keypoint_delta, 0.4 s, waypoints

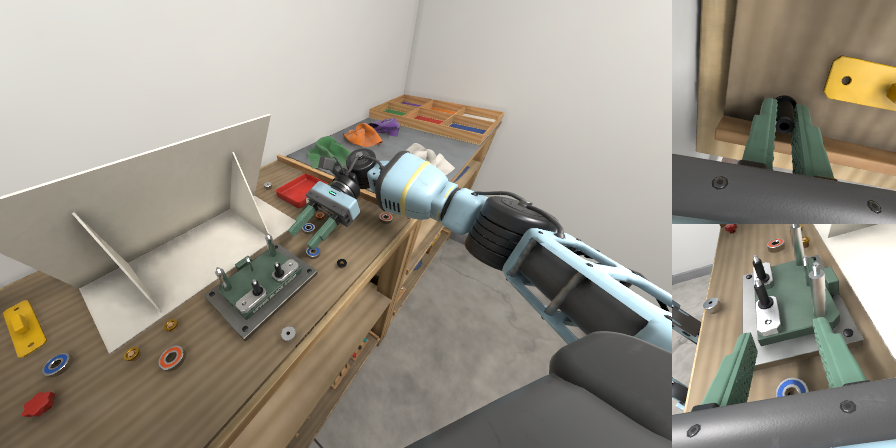R -68 352 360, -63 37 -68, -74 0 67, 49. L -647 399 226, 0 100 1, 79 0 -61, 14. Base. Camera 1289, 0 66 75, 100 0 0

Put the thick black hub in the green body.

R500500500 L502478499489500508511501491 B500500500
